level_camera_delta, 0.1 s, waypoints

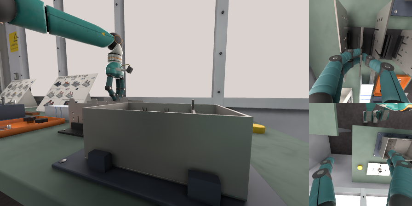R 254 -179 86, 0 100 0, -98 0 19, 126, tips 0 -75 146, 12 74 147, -12 74 147. L -173 11 458, -1 100 -1, -32 -1 -95, 0, tips 0 8 144, 12 -6 146, -12 -6 146. Base. Head 11 4. Camera 115, 0 8 100, 100 0 0

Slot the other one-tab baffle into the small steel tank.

R501500500 L500454500501500500500t500473483i500521488m500521488 B500500500 E498500
